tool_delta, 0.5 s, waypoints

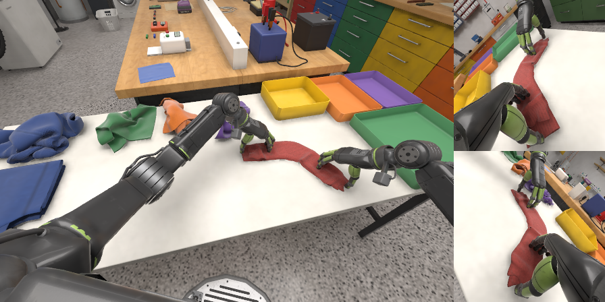R 352 531 353, -1 100 1, -64 -1 77, 85, tips 15 -1 124, 21 98 125, 4 100 125, -12 95 122, -28 94 108. L 103 530 467, 1 100 0, -100 1 -10, 84, tips 15 1 125, 21 -98 125, 4 -99 125, -13 -94 122, -28 -96 107. Base. Head 11 49. Camera 547, 0 76 65, 100 0 0

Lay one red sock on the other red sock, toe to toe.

R501498487502500499489t500504500i500493500m500492500r500496500l500499501 L499501485499500501490t500497500i500508500m500508500r500503500l500502501 B500500500
